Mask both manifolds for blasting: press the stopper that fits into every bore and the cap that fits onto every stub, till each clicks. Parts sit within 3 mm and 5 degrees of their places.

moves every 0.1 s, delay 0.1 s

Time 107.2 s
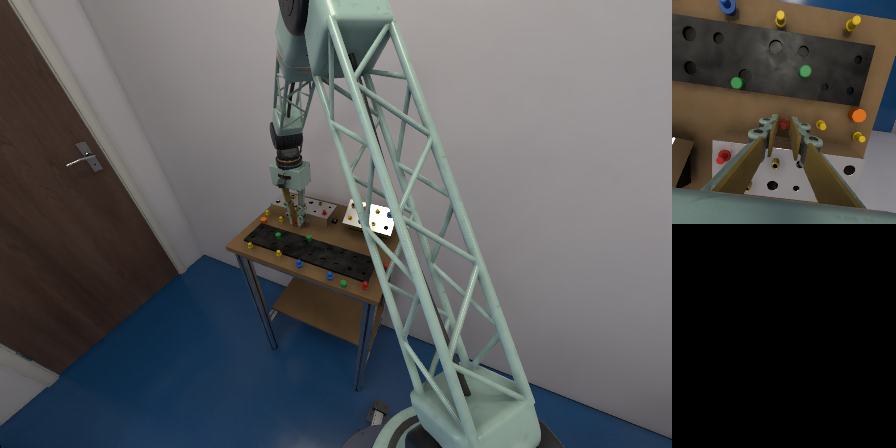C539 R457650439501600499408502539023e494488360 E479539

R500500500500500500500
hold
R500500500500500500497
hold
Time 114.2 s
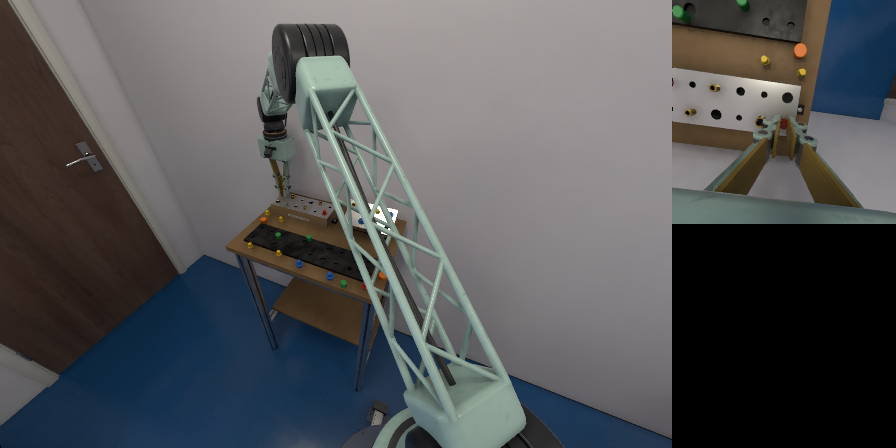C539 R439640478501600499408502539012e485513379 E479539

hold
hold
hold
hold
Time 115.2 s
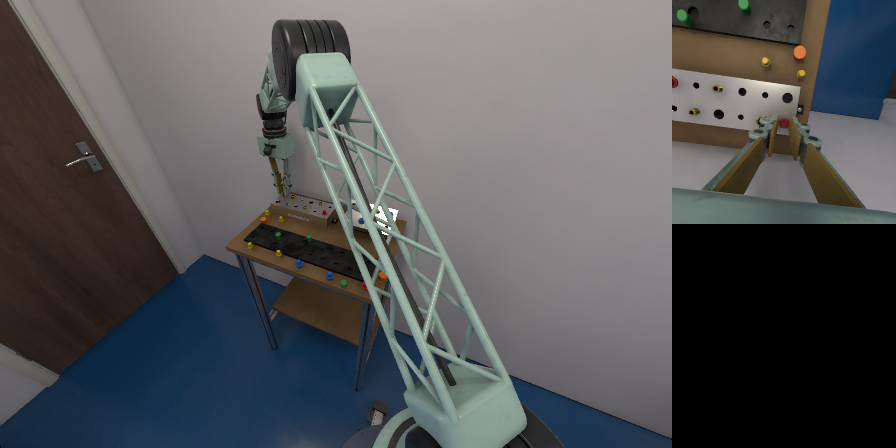C539 R438636476501600499408501539022e485510376 E479539

R480499474
R478503469
R476504467
R477506469499500499505
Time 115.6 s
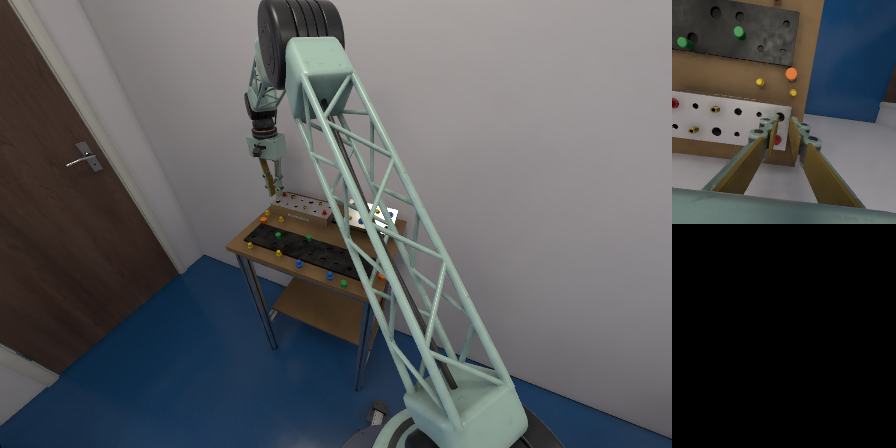C539 R429636464501600499408501539022e480504369 E479539

R483511477
R491516487
R497518496
R499514500499500501497
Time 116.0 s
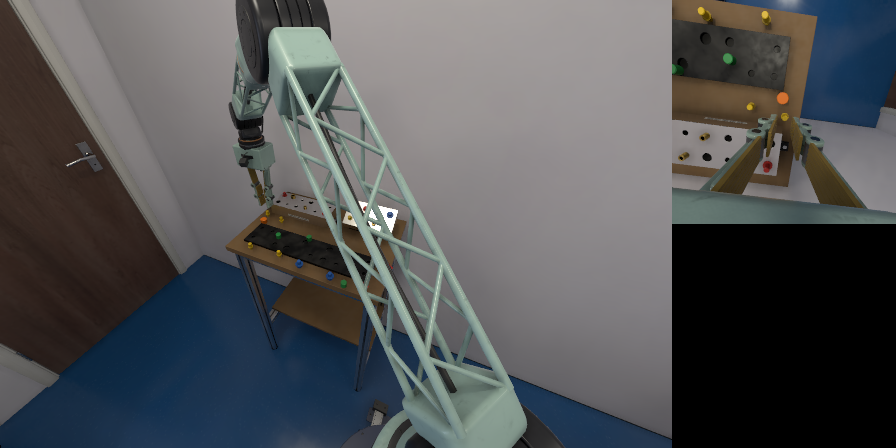C539 R423641456502600499408503539027e476504366 E479539

R500507500
hold
hold
R500501500
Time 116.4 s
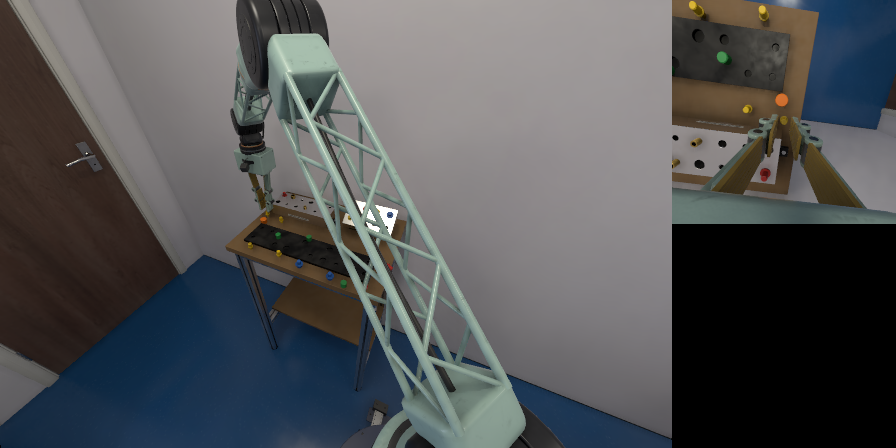C539 R423644456502600499408502539024e476505367 E479539

hold
hold
hold
R500503500
R500507499501500500500
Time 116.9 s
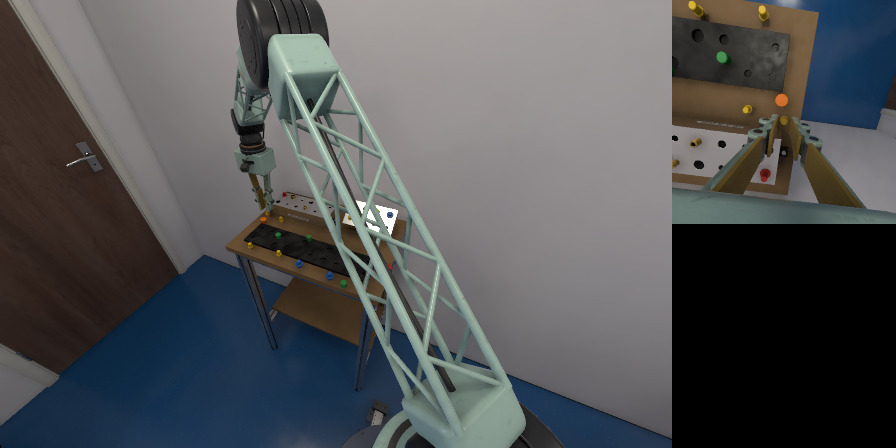C539 R423644456502600499408502539024e476505367 E479539

R500509499
R500508499
R501507500
R500505500
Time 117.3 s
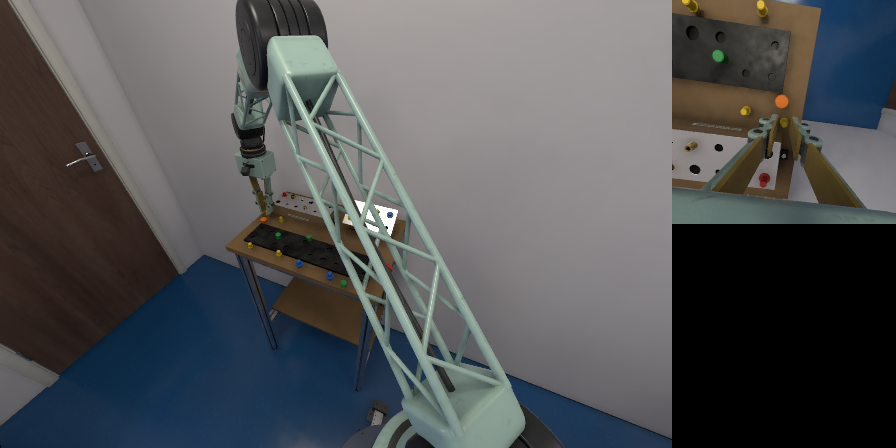C539 R423648455502600499408502539024e475506368 E479539

R500503500
hold
hold
R500500500500500500487
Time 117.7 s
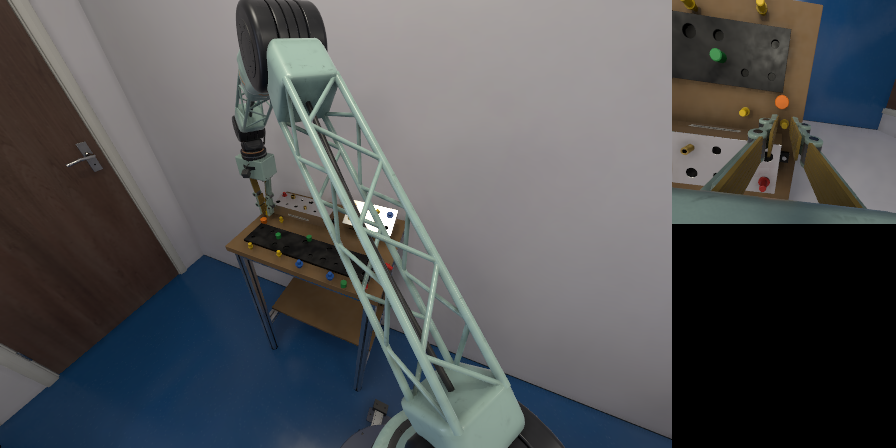C539 R423649455502600499408502539024e475507368 E479539

hold
hold
hold
hold
hold
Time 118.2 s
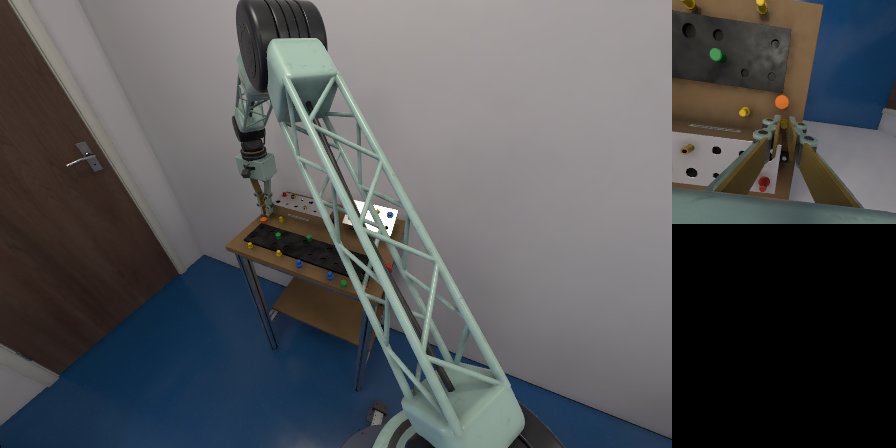C539 R423649455502600499408502539012e475507368 E479539

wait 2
R499493497
R499485495
R505478497
R512475501
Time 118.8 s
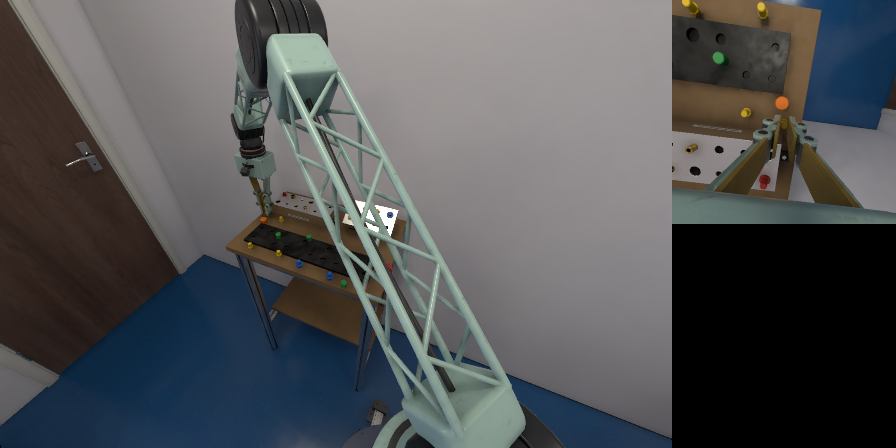C539 R423645454502600500408502539012e476503366 E479539

R520471505
R525471508
R529480512
R532490514
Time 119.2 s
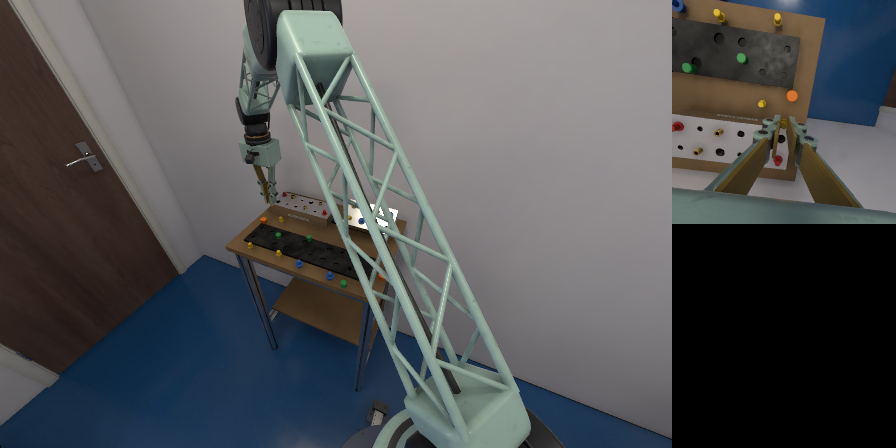C539 R432633457501600500408501539012e484497364 E479539

R535497516
R537499516
R537500515
R535501514
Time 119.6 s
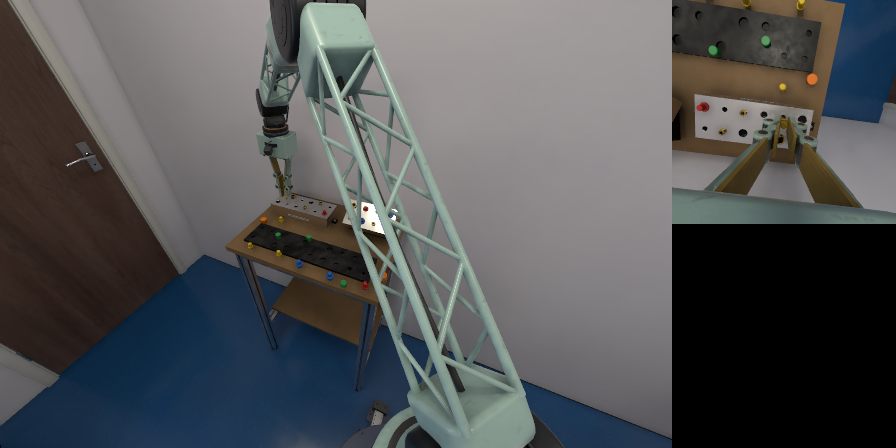C539 R448631464501600499408501539012e493496368 E479539

R529503512
R520507509
R510511505
R504511502
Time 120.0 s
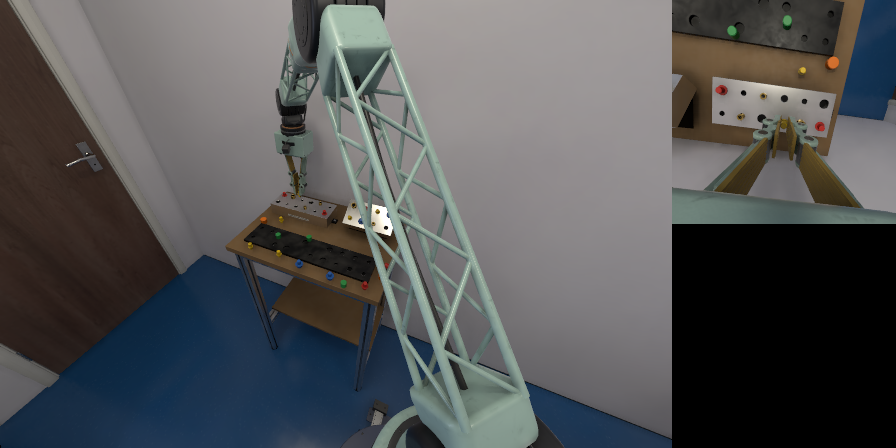C539 R459633469501600499408501539012e498497371 E479539

R500507500
hold
hold
R500500500
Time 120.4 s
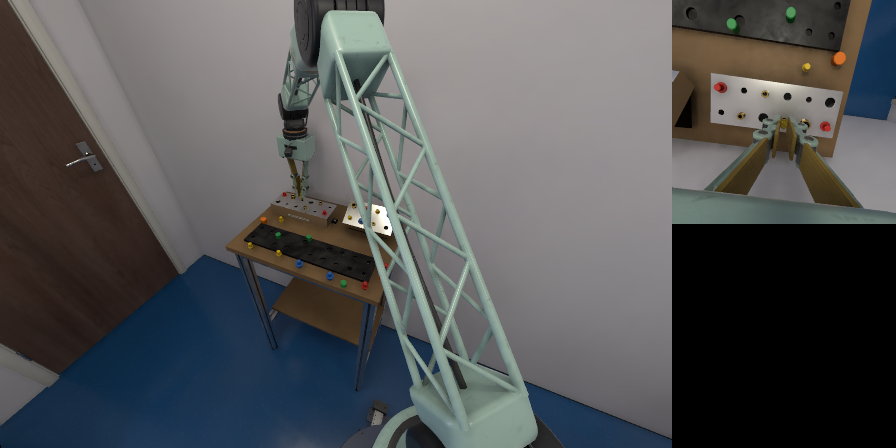C539 R460636469502600499408502539012e497498371 E479539

R500501500
hold
R499502499
R499503499
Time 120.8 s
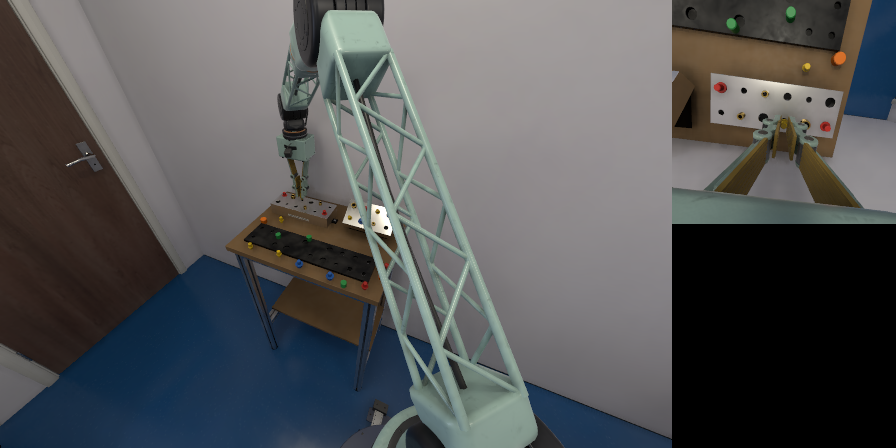C539 R460636469502600499408502539012e497498371 E479539

R500504500
R500504500
R500504500
R500504501
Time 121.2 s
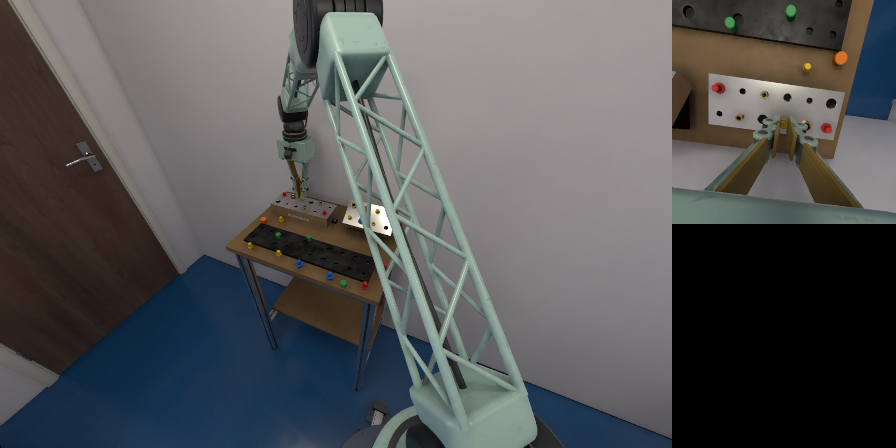C539 R460638469502600499408502539012e497499372 E479539

R500504501
R500503500
R500502500
R500502500
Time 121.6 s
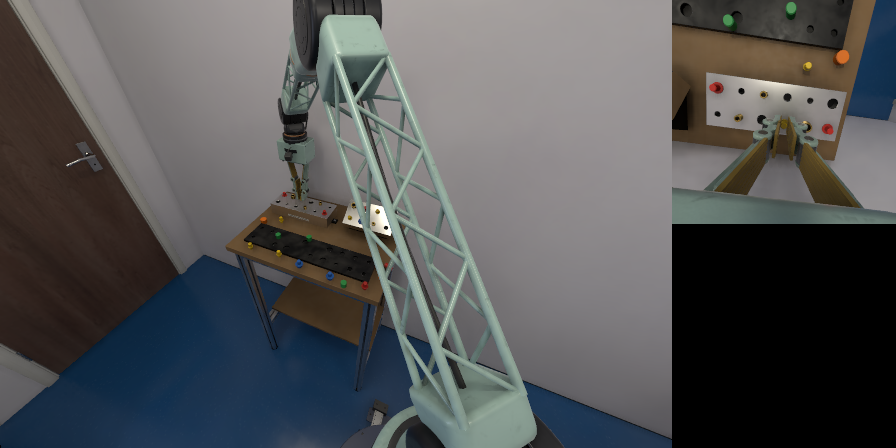C539 R460639469502600499408502539012e497499372 E479539

hold
R500502499
R500503499
hold
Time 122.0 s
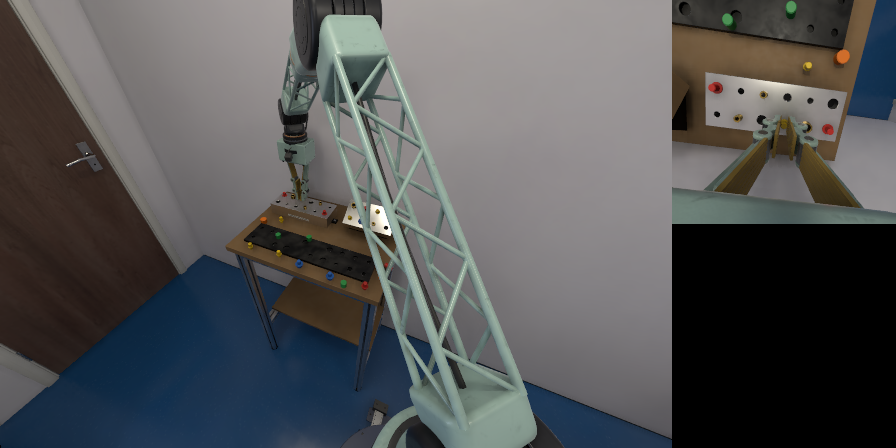C539 R459640469502600500408502539012e497499372 E479539

R500503499
hold
R500504499
R501505500
hold
R501505500
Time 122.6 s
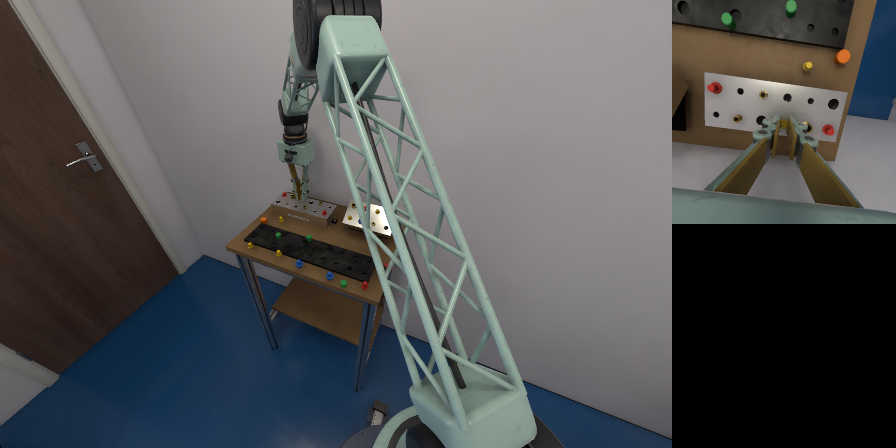C539 R460640469502600500408502539012e497500373 E479539

hold
R500505499
R500500500500500500500
hold
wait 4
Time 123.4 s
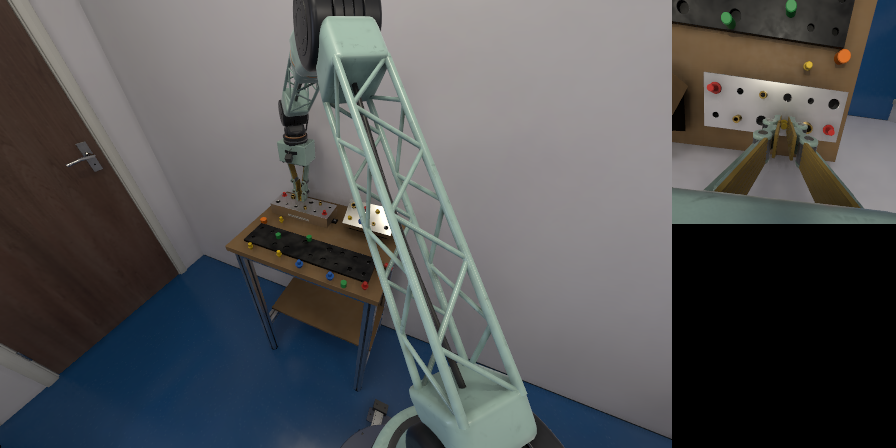C539 R460641469501600499408502539012e497500373 E479539

R501500499
R501499499
hold
hold
hold
R500500500500500500500
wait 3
R500500500500500500509
hold
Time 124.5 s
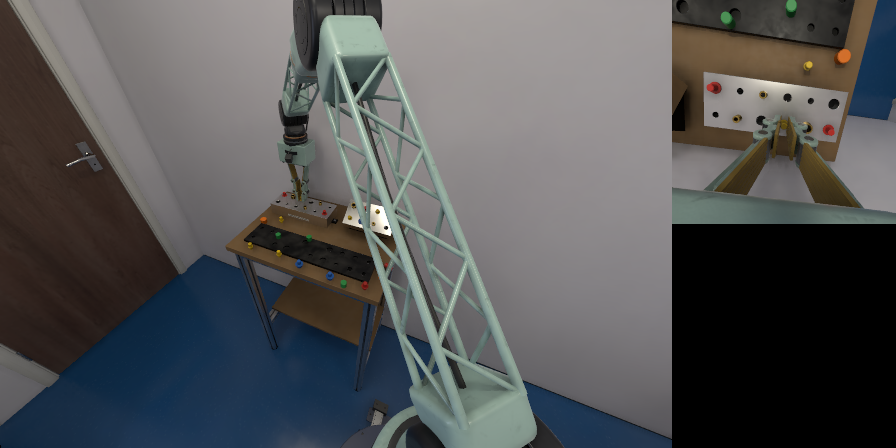C539 R460641469501600500408501539012e497500373 E479539

hold
hold
hold
hold
R500492499
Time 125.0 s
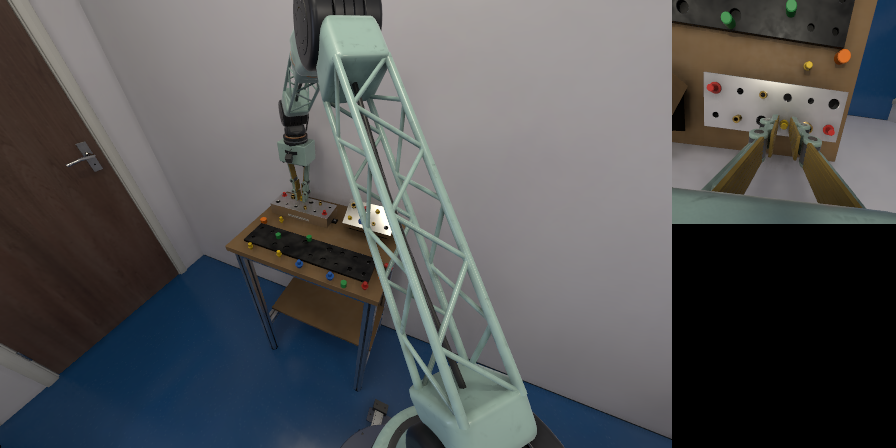C539 R460641469501600500408501539021e497500373 E479539

R499485498
R494483493
R489488487499500500505
R483494480
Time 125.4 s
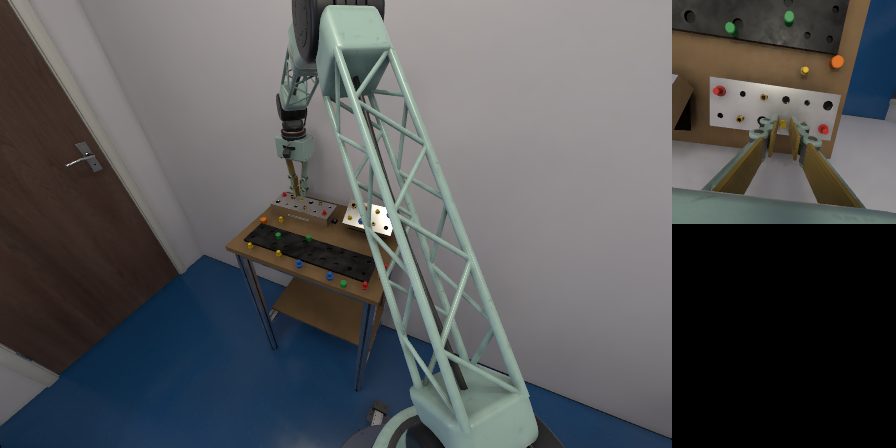C539 R457635465501600499408501539021e496496369 E479539

R480497475
R478501472
R479504473499500499505
R479509475499500500505
